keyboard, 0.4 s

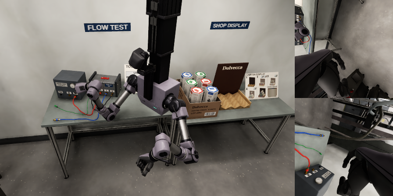R -509 878 1326, -39 35 85, -87 15 -46, 13, tips 16 27 109, 23 66 110, 5 43 74, -11 40 66, -27 38 60. L -3 1025 669, -47 67 -57, 29 -50 -82, 13, tips 15 -27 108, 23 -66 110, 5 -43 74, -11 -40 66, -27 -38 59. Base. Camera 1191, 2 59 81, 100 -3 0

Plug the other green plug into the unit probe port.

R> a89 f39 w10 k5 l1 x1
